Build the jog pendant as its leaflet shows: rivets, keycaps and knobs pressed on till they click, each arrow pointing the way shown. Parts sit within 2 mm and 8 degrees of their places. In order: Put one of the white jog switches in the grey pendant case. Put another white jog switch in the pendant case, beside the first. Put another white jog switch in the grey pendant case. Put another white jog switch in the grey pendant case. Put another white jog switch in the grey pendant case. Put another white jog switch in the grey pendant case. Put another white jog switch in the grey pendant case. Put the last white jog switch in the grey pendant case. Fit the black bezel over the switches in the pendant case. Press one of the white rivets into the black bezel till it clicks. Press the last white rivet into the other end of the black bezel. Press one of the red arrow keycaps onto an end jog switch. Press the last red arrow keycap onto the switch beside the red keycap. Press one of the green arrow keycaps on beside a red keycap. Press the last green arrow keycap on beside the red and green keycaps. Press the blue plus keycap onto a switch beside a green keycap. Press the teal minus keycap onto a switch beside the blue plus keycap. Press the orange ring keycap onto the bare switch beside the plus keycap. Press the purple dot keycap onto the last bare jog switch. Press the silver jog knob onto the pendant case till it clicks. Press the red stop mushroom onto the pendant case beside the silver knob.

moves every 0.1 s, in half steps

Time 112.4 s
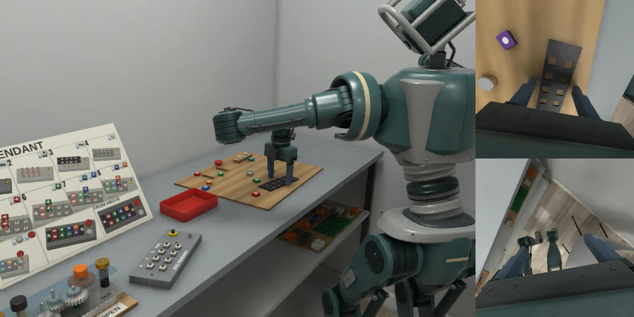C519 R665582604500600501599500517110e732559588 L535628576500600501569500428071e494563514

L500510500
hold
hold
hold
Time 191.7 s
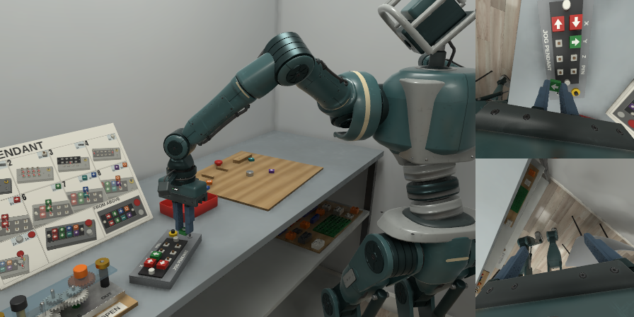C519 R665582604500600501599500517110e732559588 L465614465499600500415499553020e524513456

L458502408498454500500
L465504425498462500500
L477508447500472502500
L487516474500486502500
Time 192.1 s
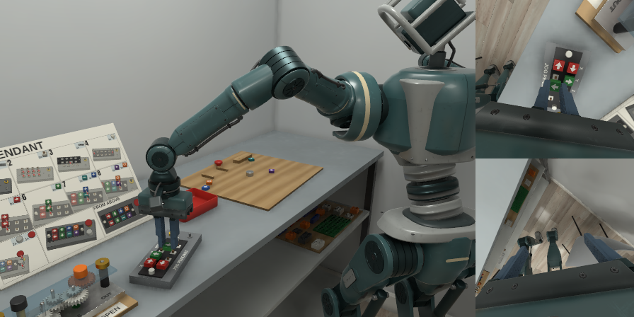C519 R665582604500600501599500517110e732559588 L458616448498600500403499526020e522519455

L494520491
L498516500498500500500
L500508500
hold
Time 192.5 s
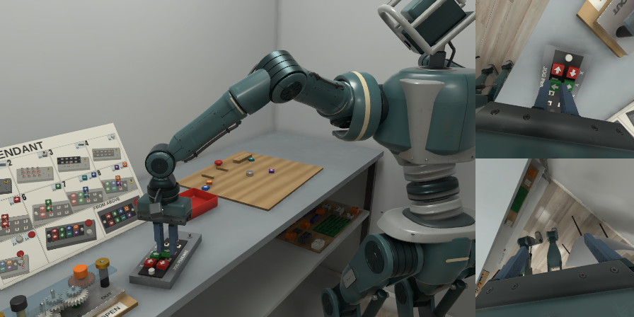C519 R665582604500600501599500517110e732559588 L458618448498600499403499525020e520522455

hold
L500500500
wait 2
L500504500
L500510500
L500512500
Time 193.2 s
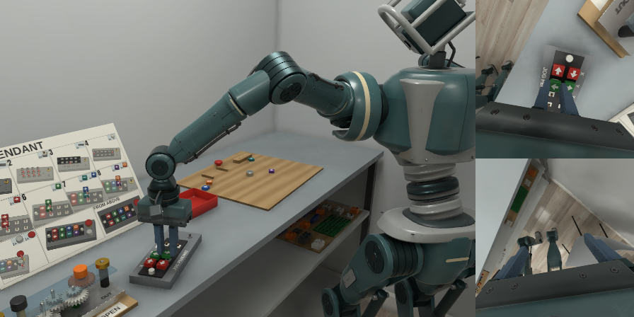C519 R665582604500600501599500517110e731559588 L458620448498600499403499525020e520522455

L500508500
L500504500
hold
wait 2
L500500500500500498514
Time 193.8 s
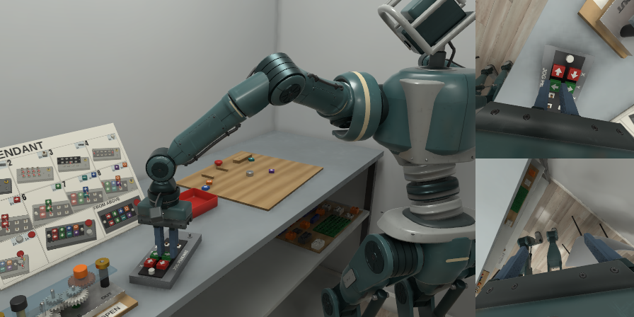C519 R665582604500600501599500517110e731559588 L458621448498600499403499525020e520523455

L500500500500500498508
hold
hold
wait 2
L500496500
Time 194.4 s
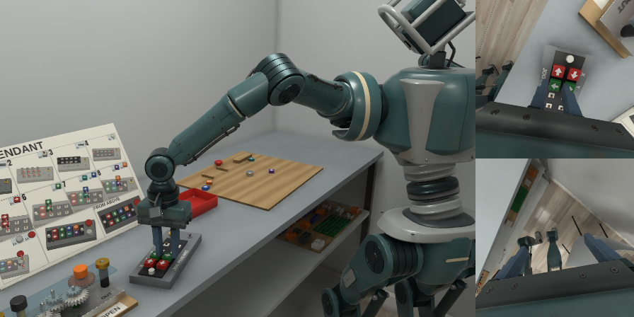C519 R665582604500600501599500517110e732559588 L458621448499600499403499525028e519523455

L500494500
L500494500
hold
hold
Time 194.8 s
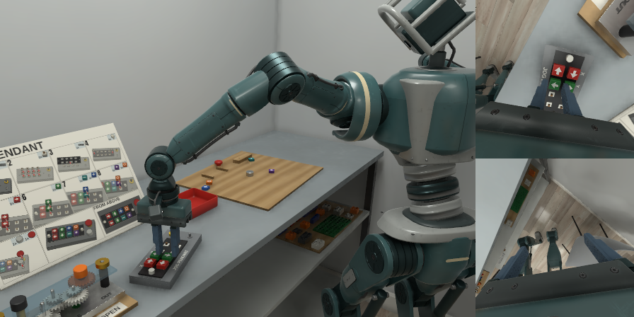C519 R665582604500600501599500517110e732559588 L458620448499600499403500525028e520522455

L500500500500500500480
hold
hold
hold
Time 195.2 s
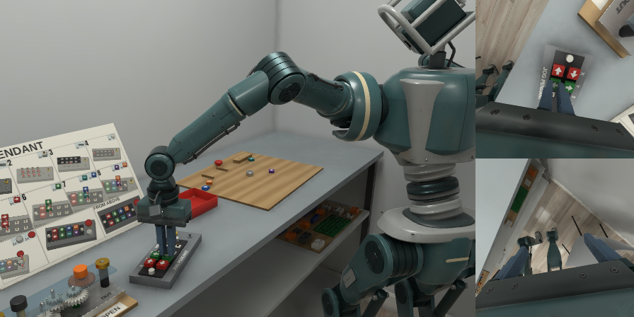C519 R665582604500600501599500517110e732559588 L458620448499600499403500525006e520522455

hold
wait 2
L500504500
L500508500
L500510500
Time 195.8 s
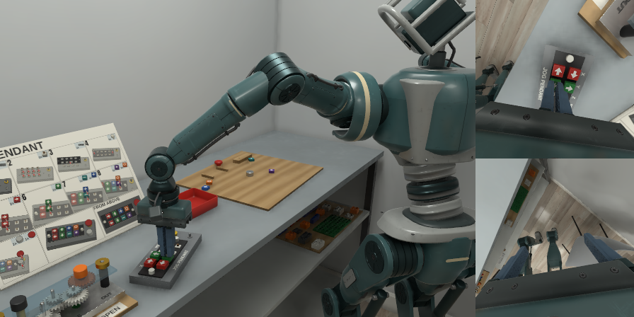C519 R665582604500600501599500517110e732559588 L458620448499600499403499525006e519523455

L500508500
L500506500
hold
hold
L500496500
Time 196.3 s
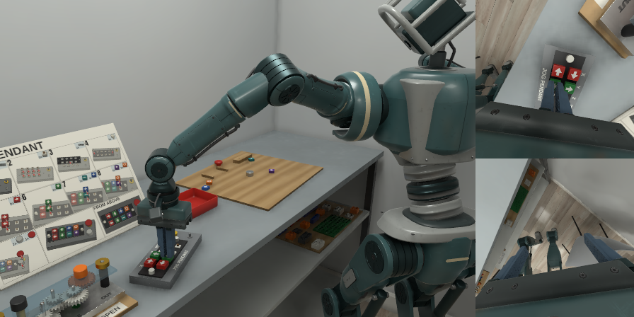C519 R665582604500600501599500517110e732559588 L458621448499600499403499525006e519523455

L500486500
L501478504500502500500
L503478516500506500530e510486496
L507486541500520500500
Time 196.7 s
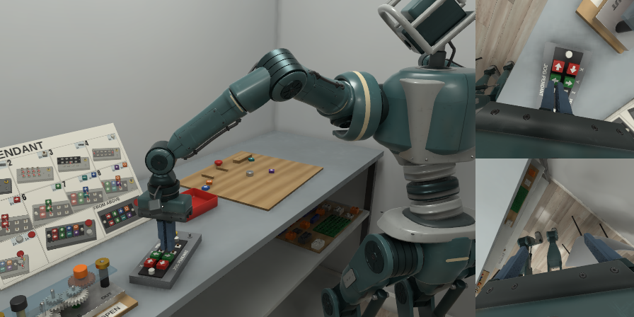C519 R665582604500600501599500517110e731559588 L458617450499600499404499529010e521521455

L508496572500534500500
L510500594500542500500
L514500605500548500500
L515500609502550500500e488488522
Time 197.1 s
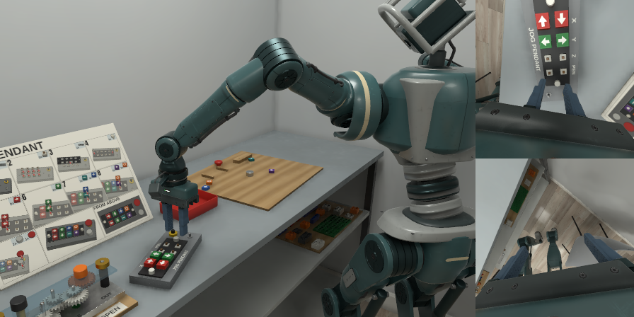C519 R665582604500600501599500517110e732559588 L460617468499600498416500554036e519516459

L512500607502550500500e485494521
L513500609500550500500e480498524
L513500609500550500500
L513500611502550500500
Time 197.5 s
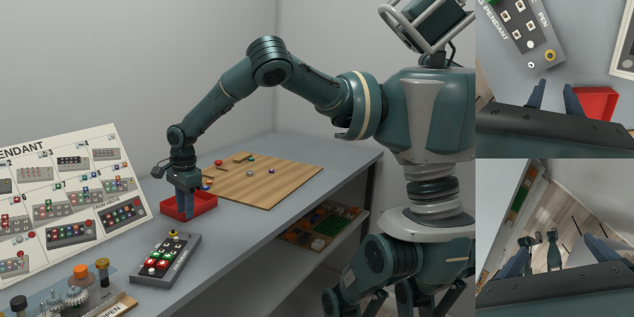C519 R665582604500600501599500517110e732559588 L463617494498600499445500584036e515515464

L513500609502550500500
L512500607500550500500
L513500609500550500500e467524532
L513500609500552500500
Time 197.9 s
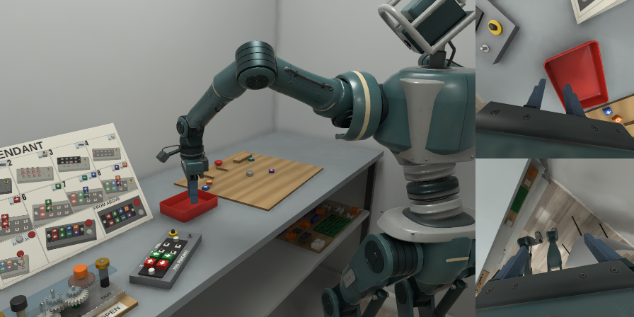C519 R665582604500600501599500517110e732559588 L465617515498600499475500597036e508518472

L512500607502550500500
L513500609502550500500
L513500611500550500500
L513500609500550500500
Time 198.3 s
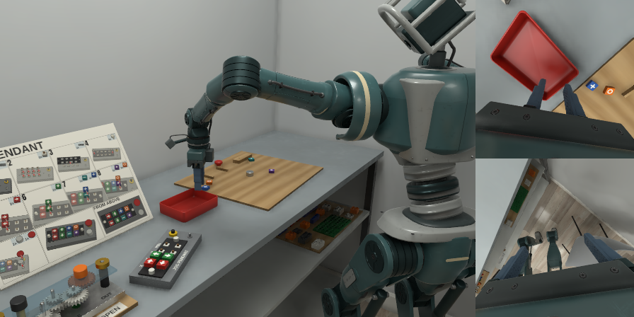C519 R665582604500600501599500517110e732559588 L469617541498600500516500599036e501526481

L513502609500550500500
L511512598500544500500
L510522581502538500500
L505530554502524500500
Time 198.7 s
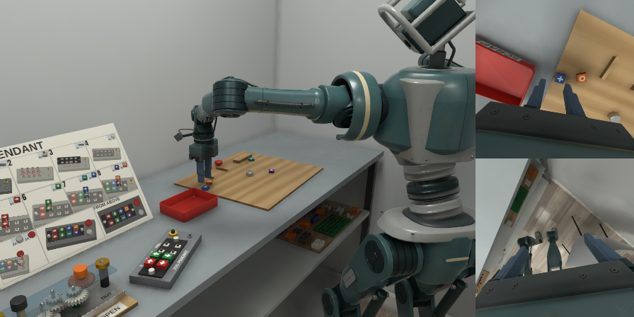C519 R665582604500600501599500517110e732559588 L471620560499600500546500589036e494539492

L502530524500510502500
L501522508500504502500
L500512502
hold
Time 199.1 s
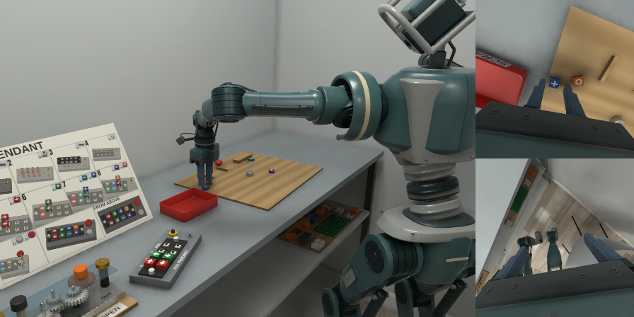C519 R665582604500600501599500517110e732559588 L471624562498600500548501588036e493543495

L500502500
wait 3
L500504500
L500510498
L500516498
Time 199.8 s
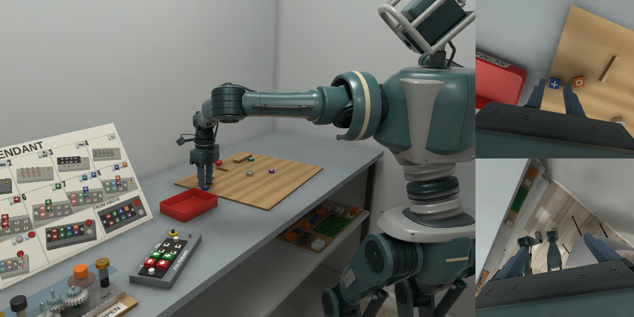C519 R665582604500600501599500517110e732559588 L471625562498600500548500588036e493543495

L500518500
L500514500
L498508500
hold
